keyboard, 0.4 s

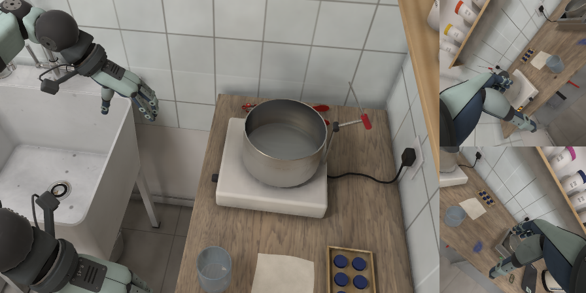R -153 589 198, 0 100 0, 99 0 -15, 81, tips 13 -10 103, 18 89 104, 3 90 105, -11 90 102. L -190 589 561, 0 100 0, -99 0 15, 81, tips 13 10 103, 18 -89 104, 3 -89 105, -11 -90 102. Camera 958, -1 78 63, 100 1 0

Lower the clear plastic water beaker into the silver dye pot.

R> r1 L> d16 f19 s23 e2 l1 x19 thumb 0 -14 1 index 0 14 1 middle 0 14 0 ring 0 15 0
